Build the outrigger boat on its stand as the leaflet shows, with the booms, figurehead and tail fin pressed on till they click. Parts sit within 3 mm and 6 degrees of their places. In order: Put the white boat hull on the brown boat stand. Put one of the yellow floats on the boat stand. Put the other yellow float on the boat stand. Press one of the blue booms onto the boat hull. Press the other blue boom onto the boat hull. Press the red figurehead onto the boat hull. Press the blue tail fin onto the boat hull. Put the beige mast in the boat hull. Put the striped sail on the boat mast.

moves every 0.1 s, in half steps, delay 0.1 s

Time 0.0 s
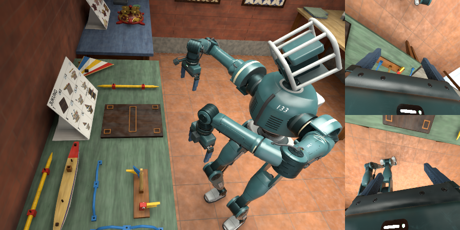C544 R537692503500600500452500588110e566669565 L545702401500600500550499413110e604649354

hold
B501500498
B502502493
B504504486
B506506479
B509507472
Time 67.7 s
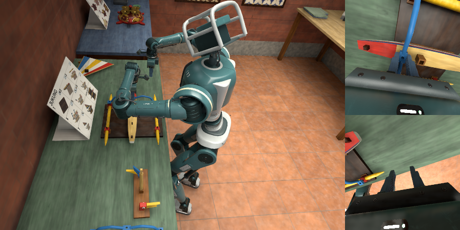C544 R483732575501600500504500600040e546681615 L460742521500600499512499401019e459691446

hold
L500500500498500498500
hold
L500500500500500500500
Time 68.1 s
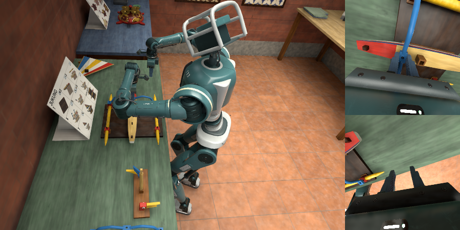C544 R483733575501600500504500600040e546681615 L460743521500600498512498401019e459691447

L500500500
hold
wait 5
L500504500
L500506500500502500500
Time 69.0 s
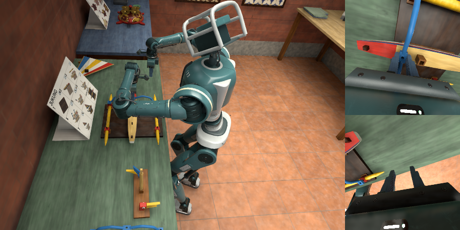C544 R483733575501600500504500600040e546681615 L460743521500600499512499401019e459691446

L500508500
L498508500
L500510500
L500510500
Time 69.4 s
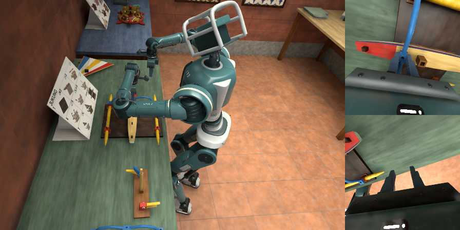C544 R483732575501600500504500600040e546681615 L460744521500600499511499401019e459692446

L500510500
L498508500
hold
hold
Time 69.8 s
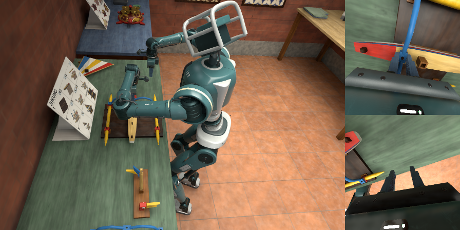C544 R484732575501600500504500600040e546681615 L460745521500600499511499401019e459693446

hold
hold
hold
hold
hold
L498510500
L498514498
L498518498
L498520498
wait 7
L498516498
L498510498
L498504498
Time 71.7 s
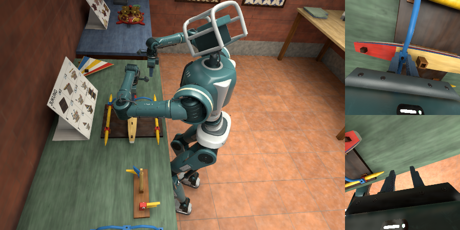C544 R484732575501600500504500600040e546681615 L460745521500600499511499401019e459693446

L498500498
L498496498
L498494498
L500492500
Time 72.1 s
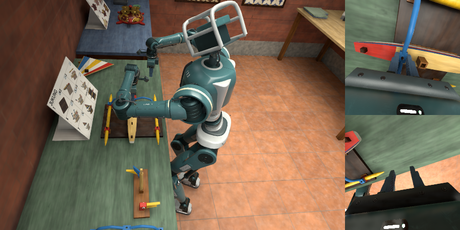C544 R483732575501600500504500600040e546681615 L460745521500600499511499401019e459692446

L500494500
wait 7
L500502500
L500506500
L500506500
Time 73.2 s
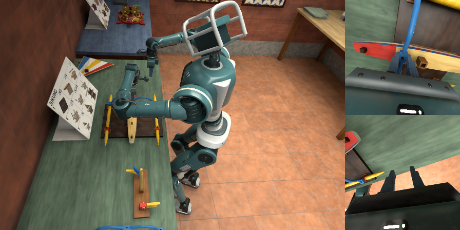C544 R483732575501600500504500600040e546681615 L460745521500600499511499401019e459692446

L500504500
hold
hold
L500502500500498500515
L500500500500498500513
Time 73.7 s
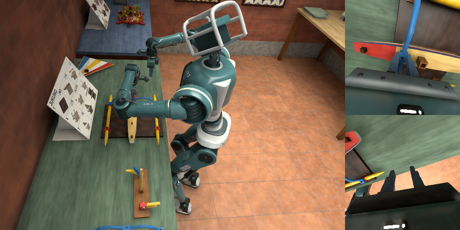C544 R483732575501600500504500600040e546681615 L460745521500600498512498401019e459692446

hold
hold
hold
hold
hold
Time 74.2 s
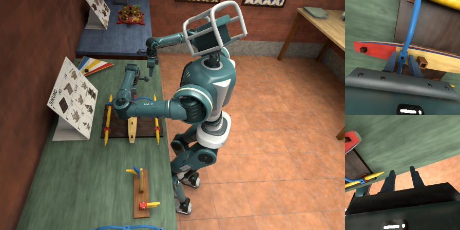C544 R483732575501600500504500600040e546681615 L460745521500600498512498401032e459692446

L500476500
L500452500502500500504
L499440496502492500500
L497446488502480500500
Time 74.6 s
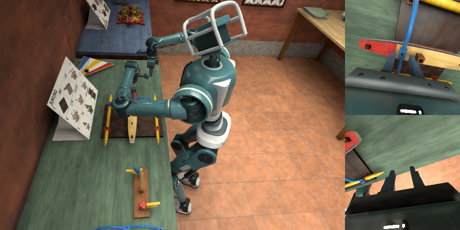C544 R483732575501600500504500600040e546681615 L460737521500600499514499401036e458689446

L491458469500470500497
L486474446500466500500
L484484426500464498500
L481488412500462498500
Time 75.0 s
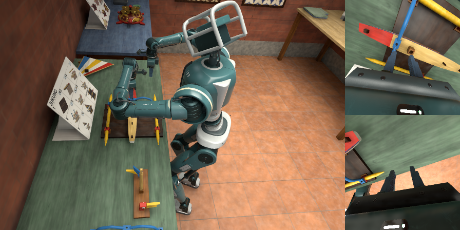C544 R483733575501600500504500600040e546681615 L457731511500600500537500407033e457686436

L479490402500462500500
L480492398500464500500
L480492398500464500500
L479494400498462498505
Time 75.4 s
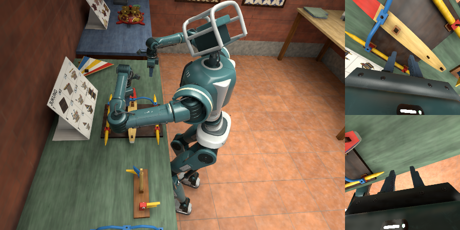C544 R483732575501600500504500600040e546681615 L453729490500600500560500420033e459686415

L482492406498462498500
L483492414500464500500
L487492419500464500500
L487492421500462498500
